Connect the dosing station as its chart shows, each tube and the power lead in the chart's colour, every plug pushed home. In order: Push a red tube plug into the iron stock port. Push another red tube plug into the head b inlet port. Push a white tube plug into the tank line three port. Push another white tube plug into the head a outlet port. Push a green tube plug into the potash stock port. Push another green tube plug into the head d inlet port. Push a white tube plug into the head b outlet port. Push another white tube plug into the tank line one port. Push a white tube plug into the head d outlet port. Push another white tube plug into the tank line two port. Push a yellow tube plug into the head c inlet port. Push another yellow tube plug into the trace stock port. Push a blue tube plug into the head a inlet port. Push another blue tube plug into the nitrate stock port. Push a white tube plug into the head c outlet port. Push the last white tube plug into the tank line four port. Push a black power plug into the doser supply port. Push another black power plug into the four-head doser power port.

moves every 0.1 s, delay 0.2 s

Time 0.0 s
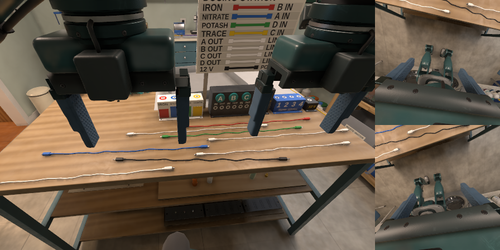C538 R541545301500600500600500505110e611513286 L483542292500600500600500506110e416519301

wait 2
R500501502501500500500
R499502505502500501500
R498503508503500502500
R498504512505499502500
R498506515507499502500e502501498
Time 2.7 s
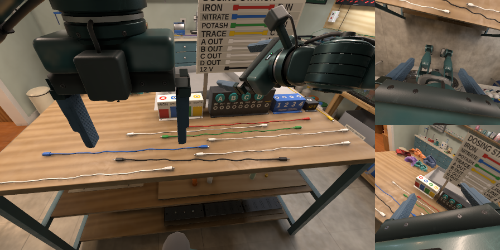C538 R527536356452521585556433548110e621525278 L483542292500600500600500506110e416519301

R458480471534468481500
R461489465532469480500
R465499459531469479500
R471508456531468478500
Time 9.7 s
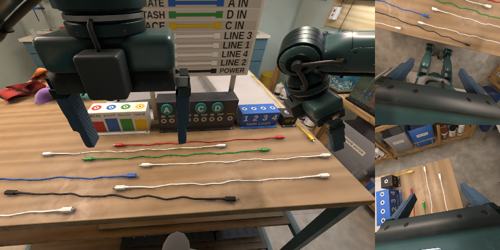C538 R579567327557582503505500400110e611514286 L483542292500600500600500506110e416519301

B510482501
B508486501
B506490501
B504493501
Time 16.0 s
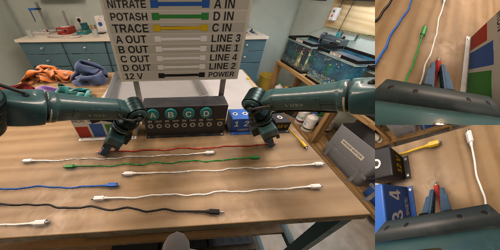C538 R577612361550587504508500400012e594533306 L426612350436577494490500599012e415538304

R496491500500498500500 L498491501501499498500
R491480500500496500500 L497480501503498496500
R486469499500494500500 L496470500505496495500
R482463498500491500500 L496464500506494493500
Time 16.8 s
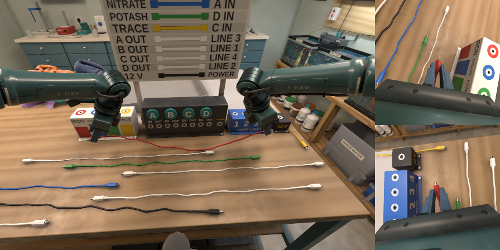C538 R565592359548586514527501404012e593523304 L423593350450587498476488596012e402527296

R471479489499486500500 L494480490510491489500
R471481488499486500500e492485498 L494482490510491488500
R471483489500486500500 L494483491510491488500
R470485490500486500500 L493484491510491489500
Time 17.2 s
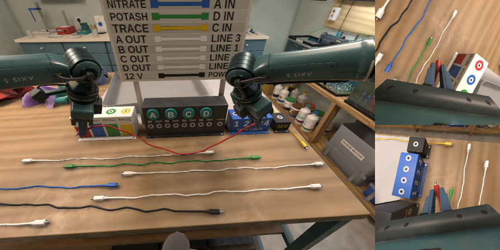C538 R552582354544587524548500412012e591516303 L420583345466594507461479589012e390524285

R469488491500486500500 L493485494510491489500
R468490492500486500500 L492487497510491488500
R467492495500485500500 L491488500510491488500
R466495497500485500500 L491490502510491488500
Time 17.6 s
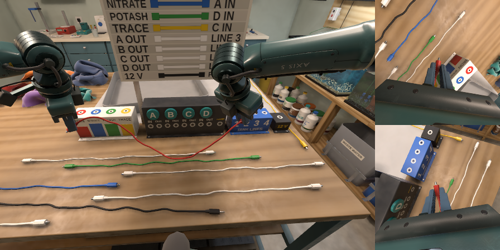C538 R538576349538586533566500425012e586512303 L417576343481596519444474579012e380525274

R466498499500486500500 L491492505510491489500
R465501501500486501500 L490493508510491489500
R464504503500486501500 L488494512510491489500
R464506504500486500500e477501506 L487495514510491488500
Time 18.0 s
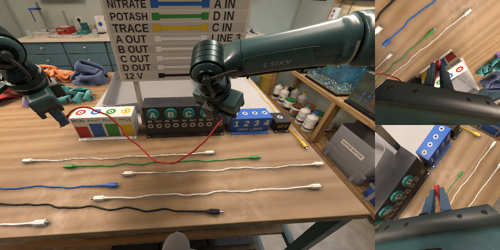C538 R523575349529586541581500442012e578512306 L413572345495595532429474566012e374528265

R462508506500485500500 L487496517511491488500e493506486
R461510507500485500500 L487497520511491489500e495504490
R462513509500486501500 L487497522510491489500
R462515510500486501500 L487499523510491488500
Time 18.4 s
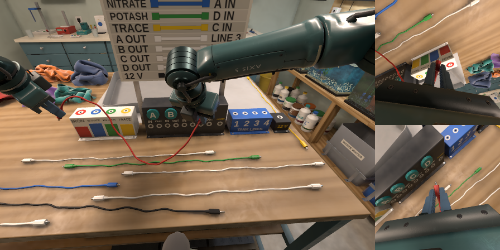C538 R506579351520586546592500461012e567513309 L407570352505588547417478551012e371531260

R463516511500485500500 L487501524511491488500
R466516512501485500500 L488502525511491489500
R471520513500486501500 L491505527511491489500
R475524515500486501500 L494510529510491489500
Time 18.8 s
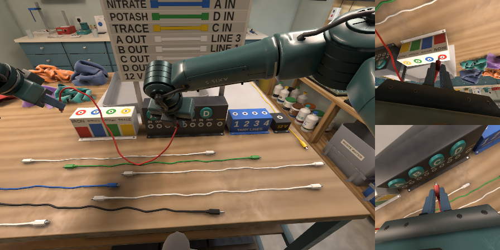C538 R488587357508586550599500485012e556520312 L401571365514577563407489534012e370535258

R484527517500488500500 L499514528509492491500
R493527516500490500500 L503516525507494493500
R498522513501493500500 L504515519505496495500
R500516509501495500500 L503511514504497496500
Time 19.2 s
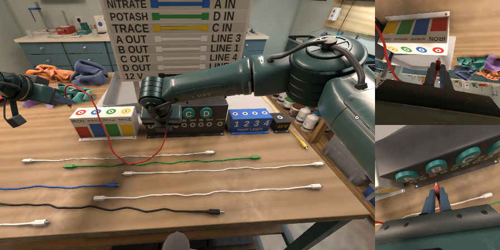C538 R482598363499587550600500502012e551528314 L401577376516566573403498523012e372538263

R500508504 L502505507
hold
hold
hold
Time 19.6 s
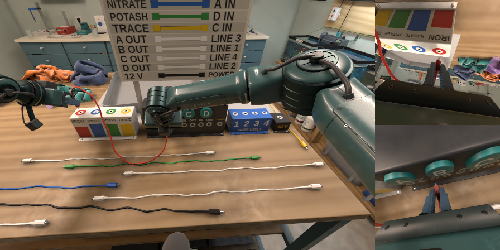C538 R482601365497586550600500505012e551531314 L401579379516564575402500521012e373539265

hold
R500500502 L500504498
R500500504 L501507497
R499500505 L501507498
R500500505 L501506499
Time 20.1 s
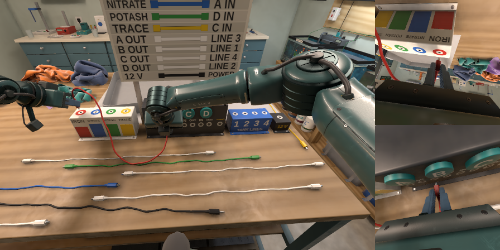C538 R482601366497586550600500505012e551531315 L402580378516564575402500521012e373540265

R500500505 L500506500
R500500505 L500506500
R499500507 L500508500
R500500510 L500512500e501498501
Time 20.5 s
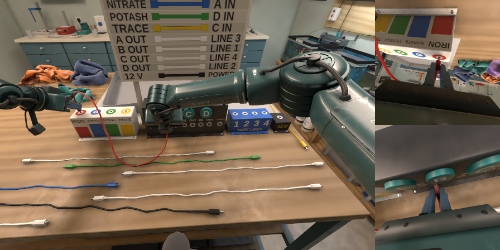C538 R481602368497587550600500506012e550532315 L402583378516564575402500521012e373541265

R500500512 L501515500e501499502
R500500513 L501516500
L501516500
hold
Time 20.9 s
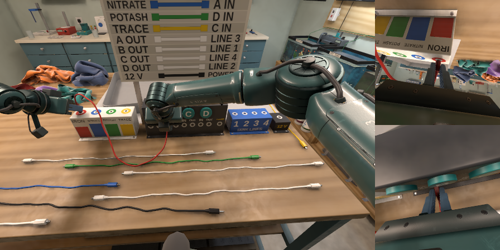C538 R481601371498587549600500505012e549533315 L402585379516562577402499520012e372540266

hold
R501499505501500500500 L501507500498500500500
R501499501500500500500 L501502499500500500500
R501499500 L501501499
R501499500500500500514 L501501500500500499514
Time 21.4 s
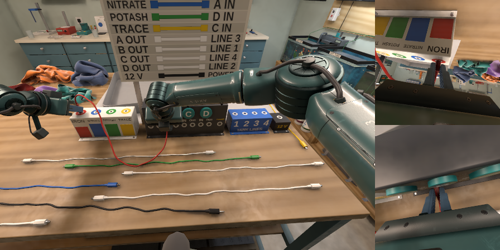C539 R481601370497587549600500506012e549533314 L402585378515561577402499520012e372540264

R501499500500500500510 L501501500500500500510
R501500500 L500500500500500500500
hold
R500499499 L499499499
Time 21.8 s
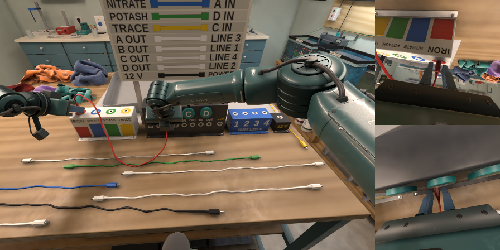C538 R482601370497587549600500506022e550533315 L402585378516561577402499520022e372541264

R500492495 L498494492
R500482490 L497486484
R501471483 L497479474
R501463478 L497476466
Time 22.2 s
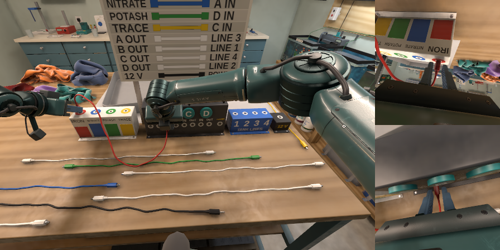C539 R482597368497587549600500506022e551530314 L401582375516561577402500520022e371540260

R501458475500501500500 L499473460
R502458474500502500500 L500474459498501501500
R507465476500507499500 L497482462495505505500
R511476481501512498500 L494492469492509509500
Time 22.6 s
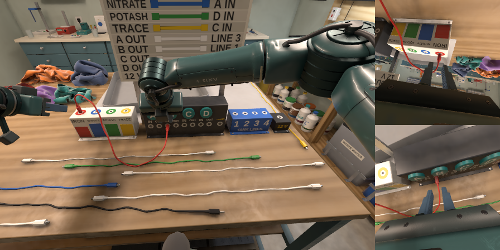C538 R483579357498587549600500504022e556518312 L400571358515562577402499521022e366540245

R513490488501515498500 L492502479490511510500
R513500493501516499500 L491508488490511511500
R513504496502516499500 L490510493490511512500
R513505497502515498500 L490510494490511512500
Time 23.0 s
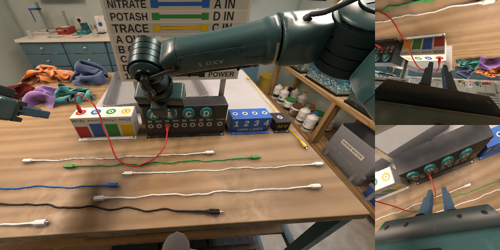C538 R488573351510586550599498483022e555513310 L397570348516574566407488536022e366540240

R513505497501515498500e493497498 L490510494490510511500
R513505497501516499500 L489510494489510511500
R513505498502516499500 L489510495490510512500
R513506498501515498500 L489510495490511512500e503493512
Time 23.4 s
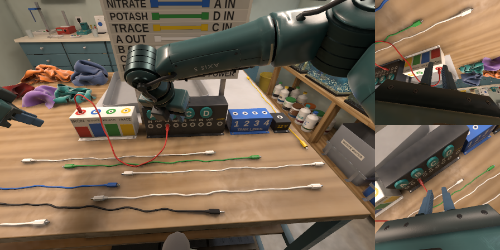C538 R494575349524584548592497460022e553512309 L392575345511586551417480553022e367539245

R513506499501515498500 L489509496490511511500
R513506499502516499500 L488508497490510512500
R513506500502516499500 L488509498490510512500
R513506500501515498500 L488508498490510511500
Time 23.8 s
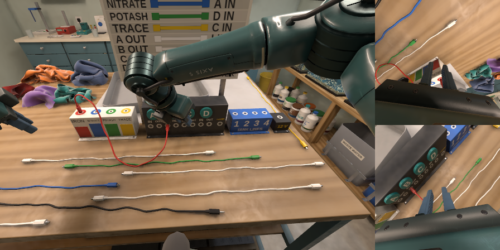C538 R500578349538582542577496437022e551513309 L387580343501594534434475571022e368537251

R512506501501515498500 L488508498490510511500
R512506501502515499500 L488507499490511512500
R512506501502515499500 L488506500490511512500
R512507502501516498500 L487507500491510511500
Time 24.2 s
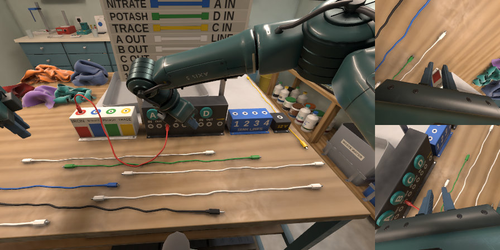C538 R505581349548581535562497422022e549515310 L382583342490597521449476583022e370535257

R511508502501516498500 L487507500491510511500
R512508501502515499500 L487508500490511512500
R512509501502515499500 L487509501490510512500
R512512501501516499500 L487511501490510512500
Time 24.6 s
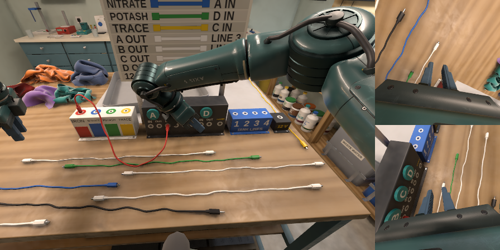C538 R510584350557579524542497409022e547519311 L376586342475596510467482593022e373534263

R511516500501515498500 L488515500490511512500
R511519499502515498500 L488518500491510511500e506499511
R509521499502513499500 L489520499492509510500
R508522499501510499500 L492520499494507508500
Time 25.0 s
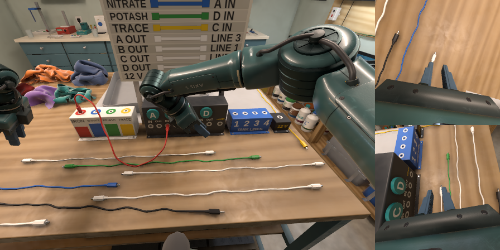C538 R516591350563577511518499402022e546525313 L370593342459591500485493599022e376534269

R506518499501508499500 L493518499495505506500
R504512499501505500500 L495513499497504504500
R502506500500502500500
R501502500500501500500
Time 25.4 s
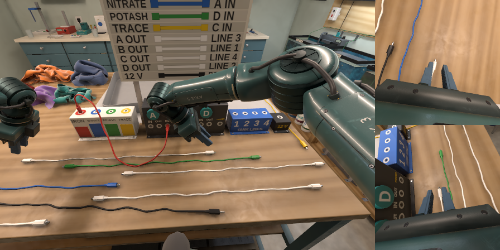C539 R518599350565576504506500400022e545530314 L367600342450587498494499600022e377536272

L500500500500500500500
hold
hold
R500511500 L500511499499500500500
R500521500500499500500 L500521498
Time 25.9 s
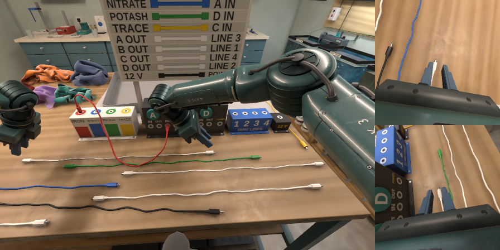C538 R519599350565576503505500400022e545531314 L367600341450587498495500600022e377536272

R500523500 L500523498500501500500
R500519500 L500519498
R500516500 L500516499
R500513500 L500513500
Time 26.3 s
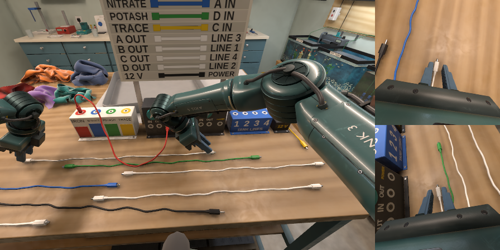C538 R519608350565576504506500400022e544536314 L367609341450587498496500600022e377539273

R500507500 L501507500
hold
hold
R499500500500500500478 L500501500500500499478
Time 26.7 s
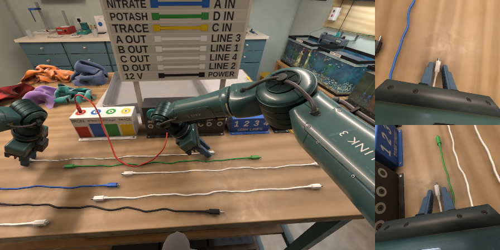C538 R519612350565576504506500400022e543538314 L367613341450586498496500600022e377540273

hold
R500500500
L500501500
hold
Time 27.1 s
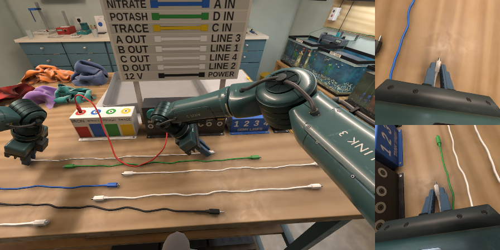C538 R519612350565576504506500400012e543538314 L367613341450587498496500600012e377540273

hold
R502492496501501502500 L504492496499502500500
R505482492502502504500 L509483493499504500500
R508472487503504506500 L515471489500506500500
R510467484504506507500 L519465486500508500500
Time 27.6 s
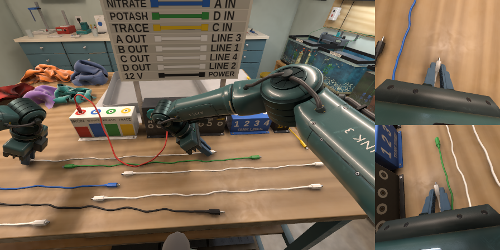C539 R520608348562578505504502400012e548534314 L369609339450587499499501600012e376539271

R513464483506507509500 L525464485500510500500
R515466483508509511500e542468490 L530466485500512500500
R517471484508510512500 L534470486500514500500
R517475485508510513500 L535474488499514500500e499489494
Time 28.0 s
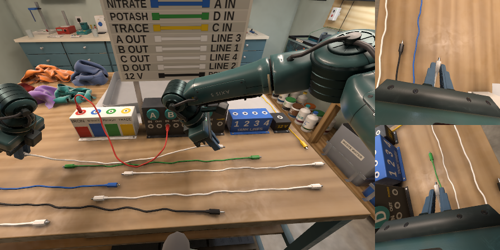C538 R525593341551586507493512401012e564521312 L380594332451587507515500599012e372535263

R517478487508510513500 L536477490499514500500
R517482489508509512500 L536480490499514500500
R516484490508509512500 L535483491500515500500
R516484492508510513500 L536484493500515500500
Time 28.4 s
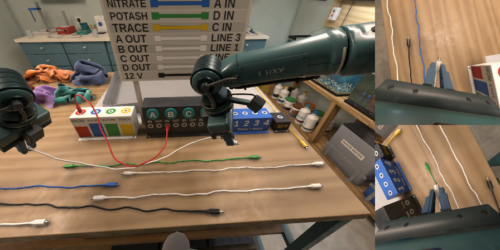C538 R533583335535593512475522406012e583514305 L396583327453587518536501593012e372531261

R517486496508510513500 L537486495499514500500
R518488500508509513500 L537489499499514499500
R518490504509509513500 L537493503500515499500e511487515
R518491508509510512500 L538495505500515500500e513489519
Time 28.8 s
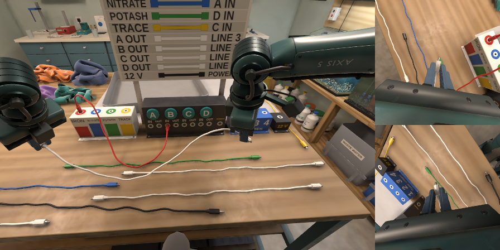C538 R541576333517596521457526414012e601514295 L412577325459587527556501583012e375527265

R519494512508510512500 L539498508500515500500e516491522
R520496517508510513500 L540501512500514499500
R521497522509509513500 L540502516500514499500
R521499526509509513500 L540505519500515500500
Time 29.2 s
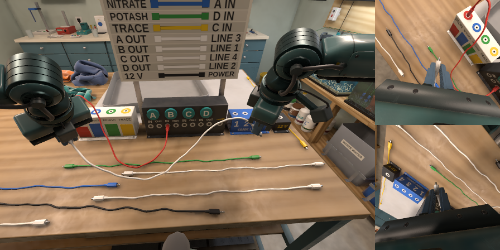C538 R549573338503595532439527426012e614519285 L430576329466587536574501568012e382523275

R522501531509510513500 L541509522500515500500
R522503534509510512500 L541511525500515499500
R521505536509509512500e509511490 L541512527501515499500
R521505538509509513500 L541514528501515499500
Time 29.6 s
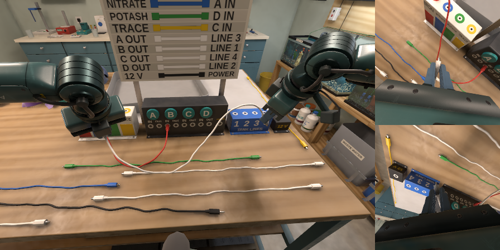C538 R560574354489588547422522441012e622526278 L450580340477587543588501547012e392522287

R520506539509510513500 L540515528500515500500e528505522
R519508540509510513500 L538517528500515500500e528506520
R514510540509509513500 L533521528501514499500
R509513540510509513500 L527525528501514499500
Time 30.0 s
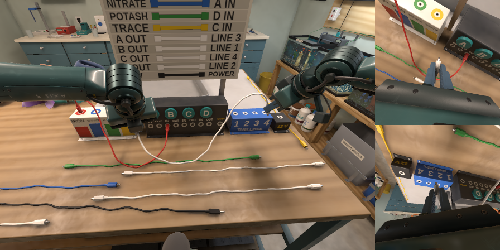C538 R568577369481579558412513454012e624531276 L466586351485587547596501528012e405525297

R501517534508508511500 L515528524500513500500
R495519528506507509500 L505528519500510500500
R492515520505505506500 L500523514501507499500
R493510513503503504500 L499515509501505500500
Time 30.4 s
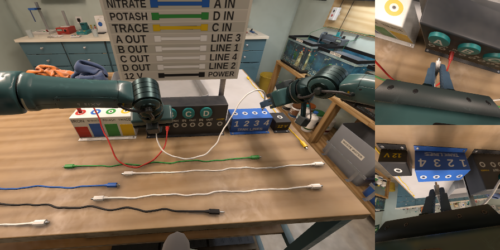C538 R570584384476568570406502466012e621536282 L474598361495587549600500510012e411532302

R496505507 L499507504500502500500
L499502501
hold
hold
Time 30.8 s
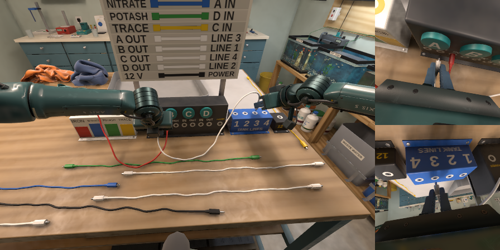C538 R568587388476565572405500469012e619537284 L474602364498587549600500505012e411535302

hold
R499503500 L500500504
R499506501501500500500 L500500507
R500507501 L500500506
R500506500 L500499505
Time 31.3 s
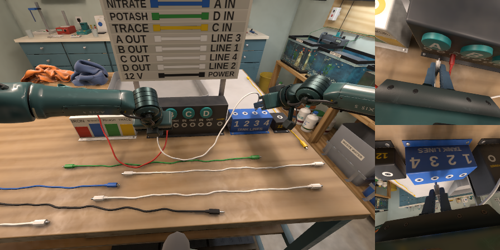C538 R568587388476565572405500469012e619538285 L474602365497587549600500506012e412535303

R500505499 L500499505
R500506500 L500500506
R499509500e499499501 L500500508
R499512500 L499500509
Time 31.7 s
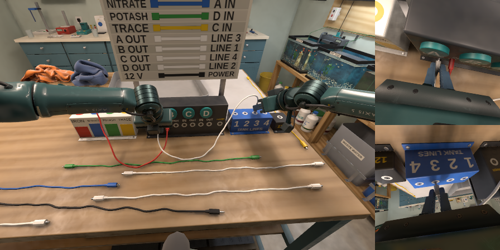C538 R568590388476564573405500469012e619539285 L474602368497587549600500506012e413536303

R499516500 L499500510
R500518500 L499500511
R499515500 L499501510
hold
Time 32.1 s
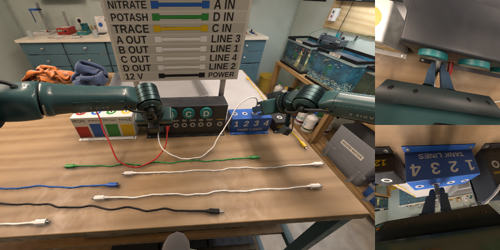C538 R568592389476562574405500469012e619540286 L473602371497588548600500505012e414536304

hold
R499508500498500500500 L499501504
R499502501500500500500 L499501502500500500500
R499501501 L499501501
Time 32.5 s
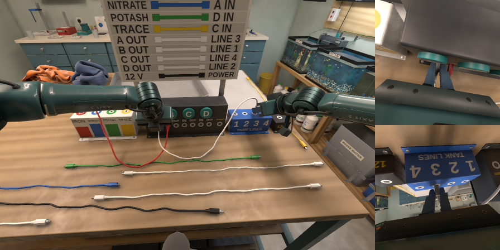C538 R568592389476562575405500469012e619540285 L474602371498587549600500505012e414536304

R499501501500500500515 L499501501499500500514
R499501501500500500510 L499501501499500500510
L499501501
hold
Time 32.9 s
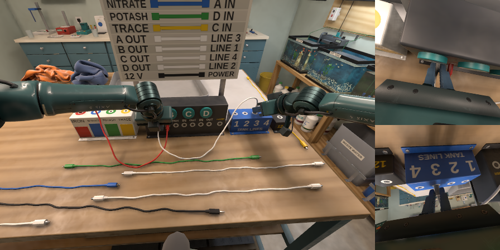C538 R568592388476562575405500469017e619540285 L473602370498588548600500505020e414536304

R500499499 L500498499
R502493492 L500491495
R505486484 L501482490
R507479474 L501472483
